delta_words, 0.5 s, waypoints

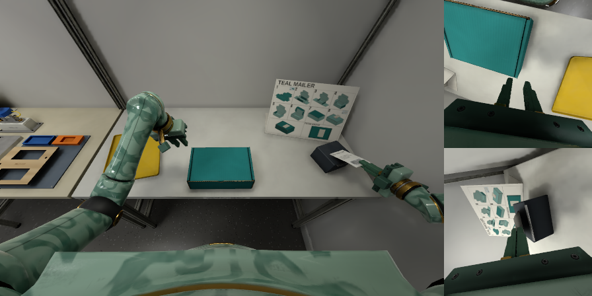R 556 511 317, -21 36 91, 8 93 -35, 0. L -158 454 375, 21 96 21, -98 20 2, 24. Base. Head 0 52. Camera 1493, 0 79 61, 100 0 0

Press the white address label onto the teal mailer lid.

R left 68 up 34 near 10 tipaway 1 cw 3 close 1 L away 1 B500500500 E501500
